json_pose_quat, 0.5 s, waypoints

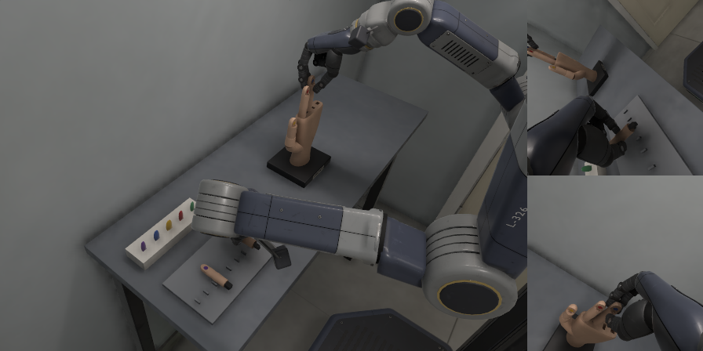R 461 -77 232, 11 4 -99, 99 -4 11, 6, tips 15 37 123, 25 59 125, 5 57 124, -10 41 58, -20 38 54. L 412 203 53, 26 0 -97, -1 100 0, 5, tips 16 -31 124, 16 -59 126, 6 -43 70, -10 -41 62, -21 -40 56. Base. Camera 153 576 650, 38 -61 -69, -80 -59 9
{"right": {"position": [0.461, -0.077, 0.232], "rotation": [0.024, 0.718, 0.694, 0.052], "gripper": 0.006, "thumb": [0.015, 0.037, 0.123], "index": [0.025, 0.059, 0.125], "middle": [0.005, 0.057, 0.124], "ring": [-0.010, 0.041, 0.058], "little": [-0.020, 0.038, 0.054]}, "left": {"position": [0.412, 0.203, 0.053], "rotation": [0.131, -0.003, 0.991, 0.000], "gripper": 0.005, "thumb": [0.016, -0.031, 0.124], "index": [0.016, -0.059, 0.126], "middle": [0.006, -0.043, 0.070], "ring": [-0.010, -0.041, 0.062], "little": [-0.021, -0.040, 0.056]}, "base": [0.000, 0.000, 0.000]}

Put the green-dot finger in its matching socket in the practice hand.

{"right": {"position": [0.457, -0.077, 0.213], "rotation": [0.029, 0.717, 0.694, 0.058], "gripper": 0.000, "thumb": [0.018, 0.055, 0.116], "index": [0.022, 0.047, 0.121], "middle": [0.005, 0.050, 0.121], "ring": [-0.010, 0.041, 0.057], "little": [-0.021, 0.037, 0.055]}, "left": {"rotation": [0.131, -0.002, 0.991, 0.000], "gripper": 0.000, "thumb": [0.016, -0.035, 0.123], "index": [0.016, -0.055, 0.124], "middle": [0.006, -0.043, 0.069]}}
